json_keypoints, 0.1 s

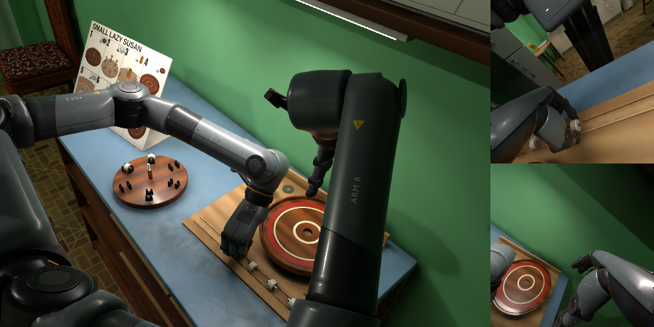R 557 -242 337, 0 0 -100, 100 0 0, 96, tips 17 -13 122, 29 106 123, 6 107 125, -18 107 121. L 464 -86 32, 0 0 -100, 93 37 0, 6, tips 15 -29 123, 25 -60 125, 6 -44 70, -13 -40 62. Base. Camera 126 -526 776, 47 59 -65, 80 -60 4
{"right": {"points": [556.7, -241.9, 457.3, 498.6, -241.9, 337.3, 614.6, -241.9, 337.2], "thumb": [16.8, -12.6, 122.0], "index": [29.1, 106.0, 123.5], "middle": [5.6, 106.9, 124.6], "ring": [-18.0, 106.8, 121.1]}, "left": {"points": [464.5, -85.9, 152.2, 476.4, -80.7, 32.2, 452.1, -90.5, 32.2], "thumb": [14.9, -29.4, 123.2], "index": [24.7, -60.4, 124.7], "middle": [5.6, -43.8, 69.9], "ring": [-13.2, -40.3, 61.7]}, "base": [0.0, 0.0, 0.000]}

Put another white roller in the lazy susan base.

{"right": {"points": [556.6, -241.7, 457.3, 498.6, -241.7, 337.3, 614.6, -241.7, 337.3]}, "left": {"points": [463.5, -82.0, 180.9, 472.7, -78.4, 60.9, 453.9, -85.1, 60.9], "thumb": [18.4, -44.8, 118.7], "index": [23.3, -45.1, 118.6], "middle": [5.6, -43.8, 67.5], "ring": [-13.2, -40.2, 60.0]}}
